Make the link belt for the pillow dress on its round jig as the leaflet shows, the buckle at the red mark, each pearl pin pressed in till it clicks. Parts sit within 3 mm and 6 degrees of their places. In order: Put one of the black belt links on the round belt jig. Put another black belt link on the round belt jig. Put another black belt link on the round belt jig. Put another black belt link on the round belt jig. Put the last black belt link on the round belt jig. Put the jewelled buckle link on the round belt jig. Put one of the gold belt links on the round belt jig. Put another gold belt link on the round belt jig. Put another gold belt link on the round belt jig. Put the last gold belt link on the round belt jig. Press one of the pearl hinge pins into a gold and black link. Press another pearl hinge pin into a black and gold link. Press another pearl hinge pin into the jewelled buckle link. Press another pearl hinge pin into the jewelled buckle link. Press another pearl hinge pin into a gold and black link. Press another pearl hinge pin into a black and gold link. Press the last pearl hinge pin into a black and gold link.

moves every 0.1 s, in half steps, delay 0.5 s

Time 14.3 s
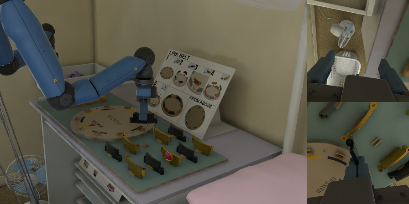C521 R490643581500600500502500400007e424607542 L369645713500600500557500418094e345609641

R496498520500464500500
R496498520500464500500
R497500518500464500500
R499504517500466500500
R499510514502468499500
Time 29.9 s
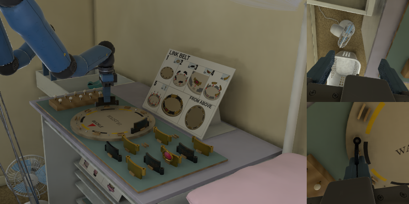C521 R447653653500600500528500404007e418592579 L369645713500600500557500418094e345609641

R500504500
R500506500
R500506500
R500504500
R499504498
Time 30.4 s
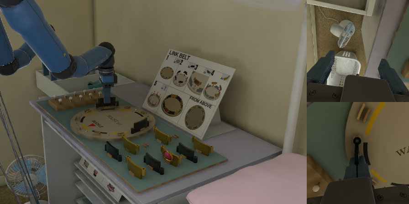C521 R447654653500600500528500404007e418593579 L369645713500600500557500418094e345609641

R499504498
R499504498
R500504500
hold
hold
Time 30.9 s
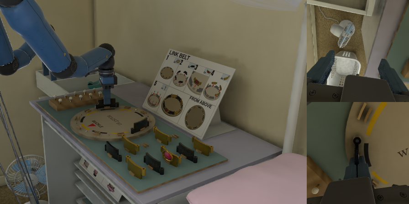C521 R447656653500600500528500404007e418592579 L369645713500600500557500418094e345609641

R500502497500500500523
hold
hold
R500502500
hold
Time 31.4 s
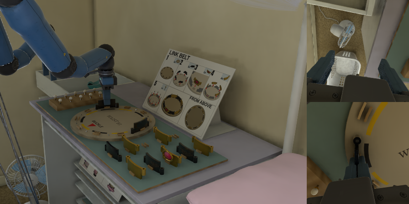C521 R447656653500600500528500404007e418592579 L369645713500600500557500418094e345609641

hold
hold
hold
R500494500
R500486500
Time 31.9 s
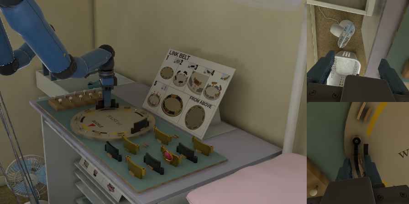C521 R447657653500600500528500404030e418593579 L369645713500600500557500418094e345609641

R499478498
R499474498
R502472499
R503472500
R503476497
R505482493500504500500
R511484485500508500500
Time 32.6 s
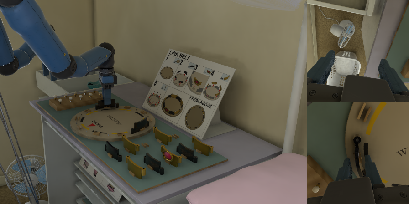C521 R447654653500600500528500404030e418593579 L369645713500600500557500418094e345609641

R517486477500512500500
R522492468500514500500
R527498461498518501500
R535500455498520501500
R540500448500522500500
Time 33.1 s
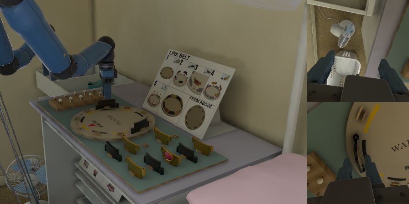C521 R448647652500600500527500404030e418593578 L369645714500600500557500418094e345609641

R545500438500522500500
R550502432500520500500
R553500429500520500500
R553498429500522500500
R553500429499522498500
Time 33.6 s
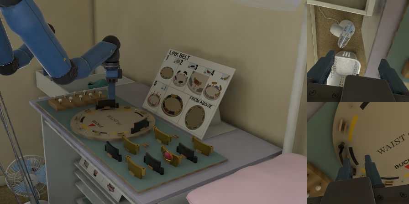C521 R455645643500600500513500401030e420597572 L369645713500600500557500418094e345609641

R554500428499522498500
R553500429500520500500
R553502429500520500500
R551502428497522500500
R553498429497522500500
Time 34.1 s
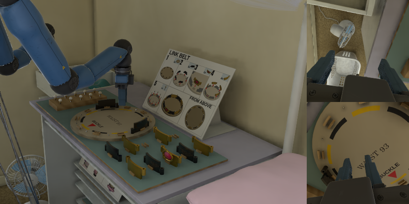C521 R468645625500600501492501400030e423602561 L369645713500600500557500418094e345609641

R553498429500522500500
R553500429500520500500
R551500428499520498500
R553500426499522498500
R554500428500522500500
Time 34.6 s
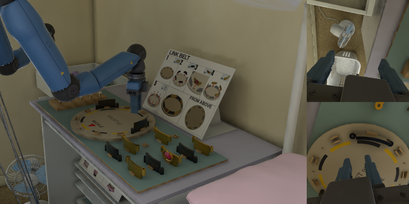C521 R483646605500600500472500404030e426604552 L369645713500600500557500418094e345609641

R555498429500520500500
R555498429499520498500
R554500431499522498500
R553498429500522500500
R551498430500522500500
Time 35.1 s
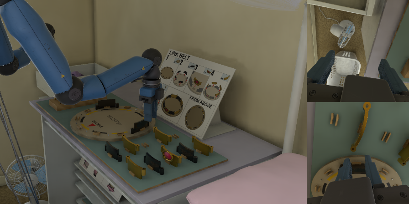C521 R498646585500600500453500412030e431604545 L369645713500600500557500418094e345609641

R546500437499522498500
R541498444499520498500
R535502452500520500500
R532506460500520500500
R524512469499516498500
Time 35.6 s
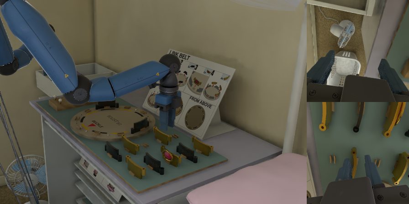C521 R513646565500600501436500423030e439601540 L369645713500600500557500418094e345609641

R518514474499512498500
R511514482500508500500
R508512491
R505522496500502500500
R502534499
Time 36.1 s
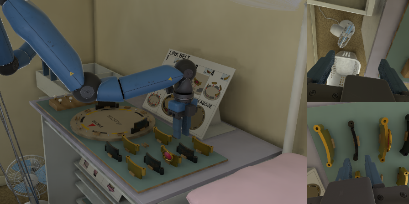C521 R524646551500600501422500438030e446598535 L369645713500600500557500418094e345609641

R500536500
R500534500
R500526500
R500518500
hold
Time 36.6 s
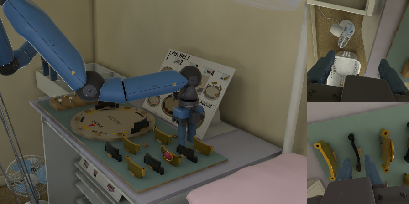C521 R527651546500600500418500443030e449596533 L369645713500600500557500418094e345609641

hold
hold
hold
R498500501500500500470
hold
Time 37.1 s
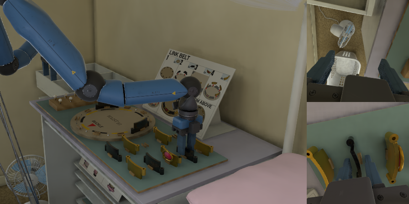C521 R527660546500600500418500443030e449596534 L369645713500600500557500418094e345609641

hold
hold
hold
hold
hold
hold
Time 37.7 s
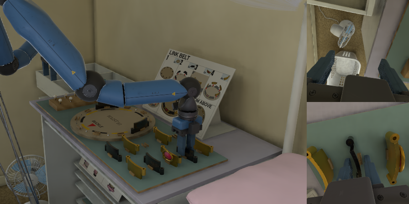C521 R527660547500600500418500443020e449596534 L369645713500600500557500418094e345609641

R499490498
R500478500
R500468500
R500458500
R499454498
R499456498
R498466501500498500500
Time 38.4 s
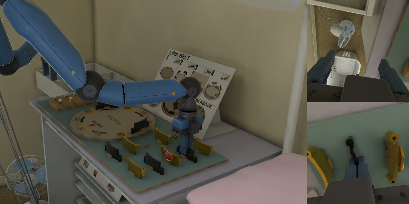C521 R527659547500600500418500443007e448597534 L369645713500600500557500418094e345609641

R500476503500496500500
R498480507500492500500
R496482508500486500500
R495490512500482500500
R493496516500478500500
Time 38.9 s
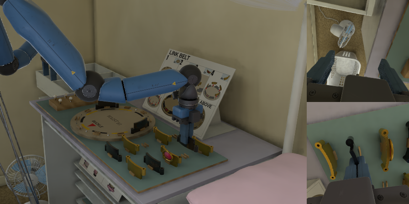C521 R527648546500600500418500443007e449596533 L369645713500600500557500418094e345609641

R493498519500472500500
R491500521500468500500
R489500525500466500500
R486500527500464500500
R485500531500464500500
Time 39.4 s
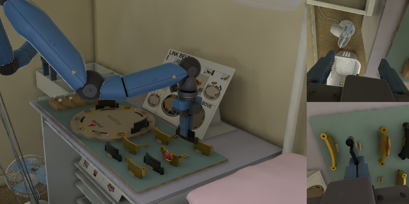C521 R526643549500600500424500435007e449596534 L369645713500600500557500418094e345609641

R483500535500464500500
R484498540500464500500
R482498541500464500500
R482500541501462502500
R482500541501462502500
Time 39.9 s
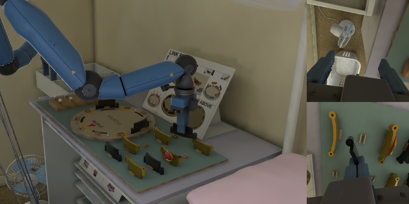C521 R523643555500600500447500415007e447597537 L369645713500600500557500418094e345609641

R484498543500464500500
R484498543500464500500
R482498544500464500500
R482498544500464500500
R482498541500464500500
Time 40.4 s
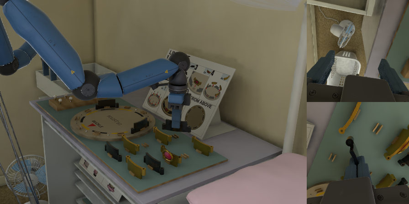C521 R519643565500600500480500402007e444598541 L369645713500600500557500418094e345609641

R482498541500464500500
R481500542500464500500
R482500541500464500500
R482500541503462500500
R484498540503466500500
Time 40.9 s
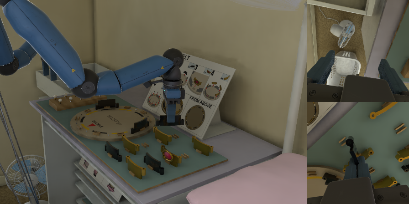C521 R514643577500600500515500401007e443598546 L369645713500600500557500418094e345609641

R489498525500480500500
hold
hold
R499500498500500500500
hold
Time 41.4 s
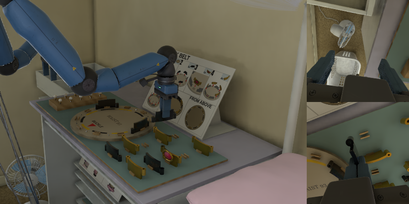C521 R509643589500600500549500413007e441598550 L369645713500600500557500418094e345609641

hold
R491500518500484500500
R484500537500468500500
R482498544500464500500
R482498544500464500500
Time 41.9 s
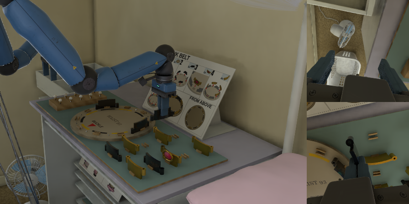C521 R508643592500600500557500418007e441597552 L369645713500600500557500418094e345609641

R484498543500462500500
R482500541500462500500
R481500542500464500500
R482500541502464499500
R484500543503464500500
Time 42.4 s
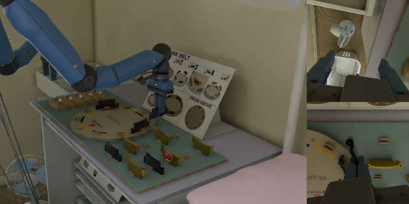C521 R505643600500600500573500432007e440597555 L369645713500600500557500418094e345609641

R482498544501464502500
R482498541500464500500
R482500541500464500500
R482500541500464500500
R482498541500462500500
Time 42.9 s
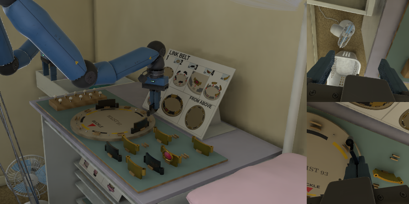C521 R500643611500600500593500462007e439595560 L369645713500600500557500418094e345609641

R484498540502462499500
R484498537502464499500
R485498531500464500500
R486498530500464500500
R489500525500466500500
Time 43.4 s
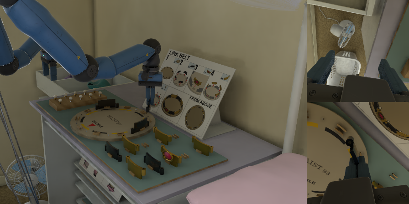C521 R495643624500600500600500500007e439590568 L369645713500600500557500418094e345609641

R491498523500468500500
R491500521500470500500
R493506516500474500500
R495510512500480500500
R495510510500486500500
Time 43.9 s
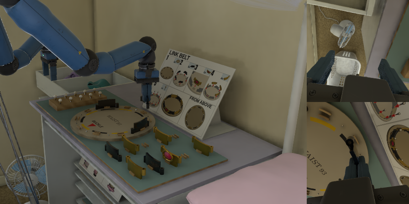C521 R492643633500600500595500531007e438588572 L369645713500600500557500418094e345609641

R497510505502492499500
R498510504502494499500
R498514501
R500520500
R500524500
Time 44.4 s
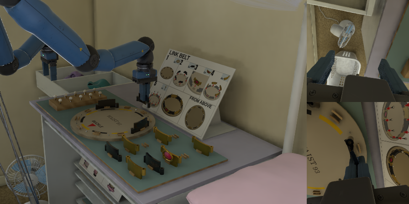C521 R490645637500600499585500553007e439585576 L369645713500600500557500418094e345609641

R500520500
R500516500
R499512498
hold
hold
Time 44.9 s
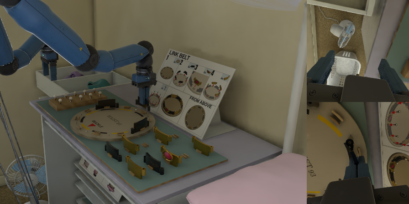C521 R489650638500600500582500557007e438585576 L369645713500600500557500418094e345609641

hold
R500500500
R498500501498498501500
R497502503
R498504501
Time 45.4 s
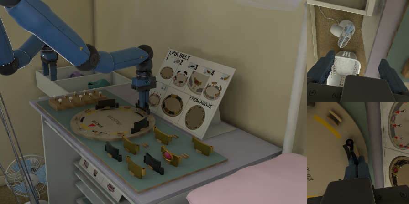C521 R489653638500600500583500556007e439584577 L369645713500600500557500418094e345609641

R500504500
R500504500
R500504500
R500504500
R499506498
R499510498
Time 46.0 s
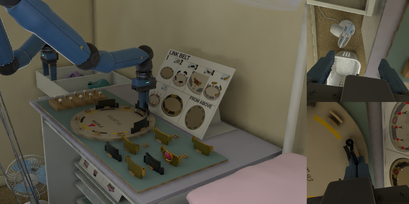C521 R489654639500600499582501557007e439583577 L369645713500600500557500418094e345609641

R499512498
hold
R499514498
hold
R501502502500500500500
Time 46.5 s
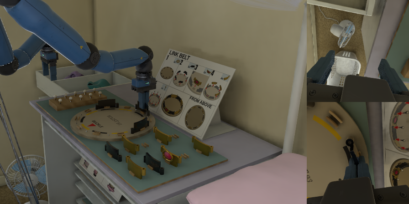C521 R489654639500600500582500557007e439583578 L369645713500600500557500418094e345609641

R500502500
hold
hold
hold
hold
R497502497
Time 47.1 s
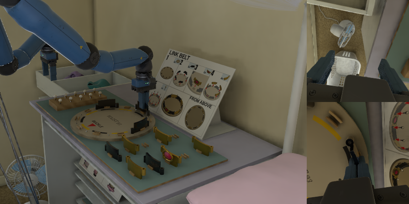C521 R489654639500600500582500557007e439583578 L369645713500600500557500418094e345609641

hold
R497502497
hold
R499502496
hold
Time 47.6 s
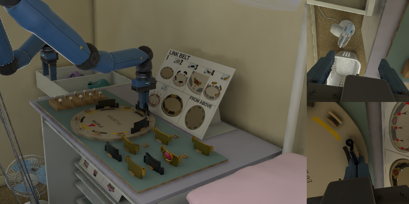C521 R489654639501600500582500557007e439584577 L369645713500600500557500418094e345609641

hold
hold
hold
R497500500
R497502500
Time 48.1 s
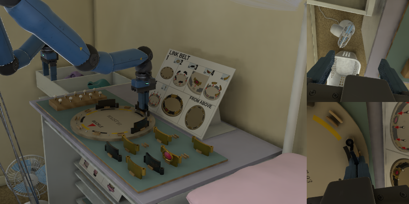C521 R489655638501600500582500557007e438584577 L369645714500600500557500418094e345609641

R497504500
R499504498
R499504498
R499504498
hold
R499502498
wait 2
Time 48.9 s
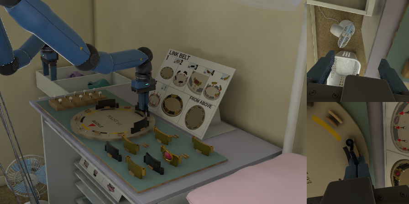C521 R489656638501600500582500557007e438584577 L369645713500600500557500418094e345609641

R499500498501500502523
hold
R499500498498500501500
hold
hold
hold
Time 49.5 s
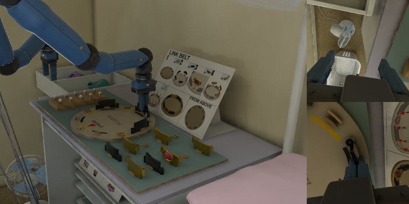C521 R489656638500600500582500557007e439584577 L369645713500600500557500418094e345609641

hold
hold
R500490500
R500478500
R500468500
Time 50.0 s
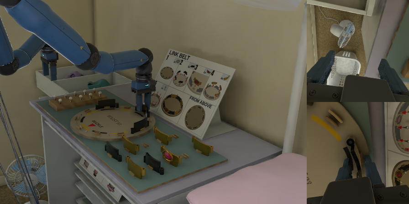C521 R489656638500600499582501557030e439584577 L369645713500600500557500418094e345609641

R500464500
R500470494
R501480486
R501484473
R503484461
R504492446
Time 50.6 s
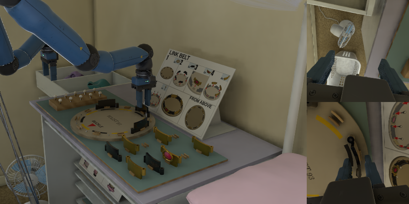C521 R489651638500600500582500557030e438584577 L369645713500600500557500418094e345609641

R506498432
R505500420
R507500410
R508500407500500500500
R508500404
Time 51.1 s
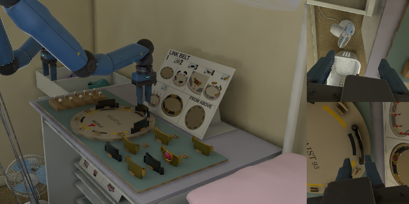C521 R490646631500600500582500557030e437589572 L369645714500600500557500418094e345609641

R508500404
R508500404
R509500403
R508500404
R508502404
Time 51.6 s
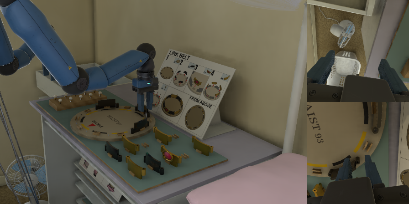C521 R491646608500600500582500557030e432599557 L369645713500600500557500418094e345609641

R509502403
R508500404
R508500404
R508500404
R508500404
